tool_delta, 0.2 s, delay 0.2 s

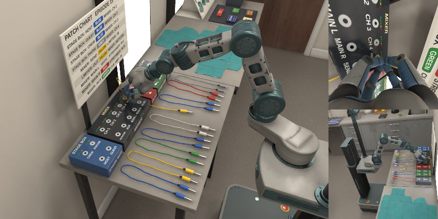R -144 808 971, -62 74 24, -24 -48 84, 2, tips 0 -9 158, 12 0 157, 0 12 156, -9 0 159. Base. Camera 1758, 1 68 73, 100 -2 0

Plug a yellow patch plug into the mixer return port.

R501501503500500500525t500487500i513500500m500513501r487500498
